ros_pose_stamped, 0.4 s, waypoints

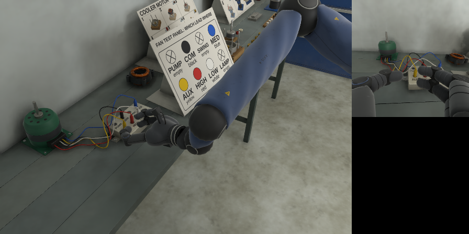R 1003 -181 99, 90 -34 -28, -35 -94 2, 30, tips 0 -27 159, 15 25 160, -15 25 160. Base. Camera 654 476 725, 23 -74 -63, -96 -29 -1
pose: {position: {x: 1.0031, y: -0.1808, z: 0.0991}, orientation: {x: 0.790, y: -0.137, z: 0.587, w: 0.112}}
gripper: {position: 0.0301}
thumb: {thumb_x: 0.0000, thumb_y: -0.0273, thumb_z: 0.1585}
index: {index_x: 0.0152, index_y: 0.0254, index_z: 0.1601}
middle: {middle_x: -0.0152, middle_y: 0.0252, middle_z: 0.1602}
base: {forward: 0.0000, left: 0.0000, turn_left: 0.000}

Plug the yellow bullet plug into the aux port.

pose: {position: {x: 0.9890, y: -0.1354, z: 0.1483}, orientation: {x: 0.848, y: -0.148, z: 0.500, w: 0.097}}
gripper: {position: 0.0560}
thumb: {thumb_x: 0.0000, thumb_y: -0.0401, thumb_z: 0.1644}
index: {index_x: 0.0152, index_y: 0.0389, index_z: 0.1661}
middle: {middle_x: -0.0152, middle_y: 0.0384, middle_z: 0.1661}
base: {forward: 0.0001, left: 0.0003, turn_left: -0.001}
